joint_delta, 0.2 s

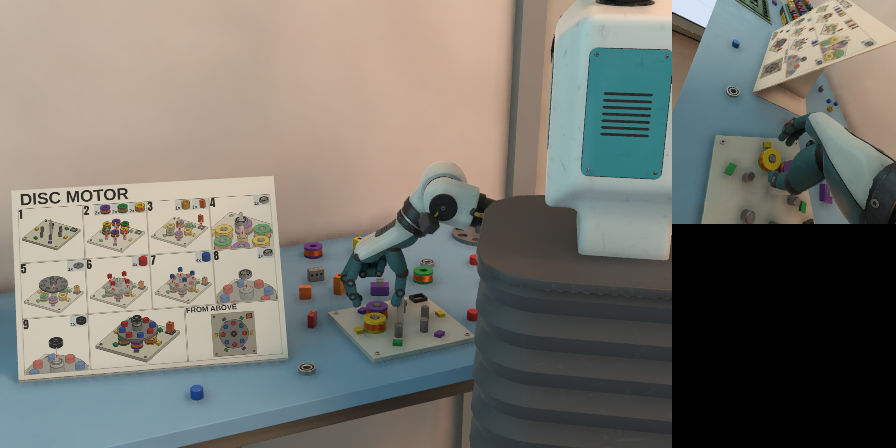R joints -20 10 128 8 -69 1, 331 -250 68, 0 0 -100, 100 8 0, 48, tips 15 16 124, 24 79 125, 6 78 125, -10 40 66, -22 39 60. Torso joints 428. Base. Camera 81 1289 781, 19 -92 -35, -98 -20 -1

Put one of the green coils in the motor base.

R507512534506459513502t500499500i500501500m500501500r500500500l500500500 B500500500
